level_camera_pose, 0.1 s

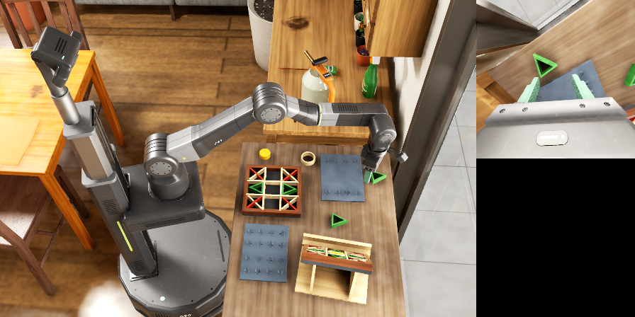R 383 1459 1033, -1 100 0, -51 -1 -86, 66. Base. Camera 2343, -5 79 61, 100 6 0
R596865508499600500449499414066 B500500500

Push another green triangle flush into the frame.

R600868509499600500452500412066
